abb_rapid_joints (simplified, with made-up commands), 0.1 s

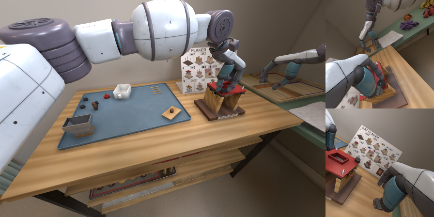R joints 138 89 -87 100 90 -61 7, 704 -590 166, 11 5 -99, 99 11 11, 45, tips 22 25 153, 29 90 155, 6 91 154. L joints 138 4 -87 84 100 -58 3, 676 -335 167, 0 0 -100, -20 98 0, 6, tips 12 -38 154, 32 -74 155, 9 -54 87. Torso joints 280. Camera 263 -9 401, 78 -8 -62, -11 -99 0
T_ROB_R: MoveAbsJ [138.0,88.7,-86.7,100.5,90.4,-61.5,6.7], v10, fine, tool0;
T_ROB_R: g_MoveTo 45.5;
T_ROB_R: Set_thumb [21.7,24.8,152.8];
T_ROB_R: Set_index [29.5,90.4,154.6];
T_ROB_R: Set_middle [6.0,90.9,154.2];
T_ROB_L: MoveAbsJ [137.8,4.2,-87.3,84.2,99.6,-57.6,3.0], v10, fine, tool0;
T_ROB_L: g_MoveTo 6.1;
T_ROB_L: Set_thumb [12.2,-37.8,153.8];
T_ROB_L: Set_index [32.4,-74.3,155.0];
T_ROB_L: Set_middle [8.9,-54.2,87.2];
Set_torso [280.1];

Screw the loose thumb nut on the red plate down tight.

T_ROB_R: g_MoveTo 45.4;
T_ROB_R: Set_thumb [21.9,24.0,152.9];
T_ROB_L: MoveAbsJ [137.8,4.2,-87.3,84.2,99.6,-57.6,2.9], v10, fine, tool0;
T_ROB_L: g_MoveTo 0.0;
T_ROB_L: Set_thumb [11.6,-50.8,151.8];
T_ROB_L: Set_index [34.4,-62.3,152.0];
T_ROB_L: Set_middle [8.9,-54.2,86.5];
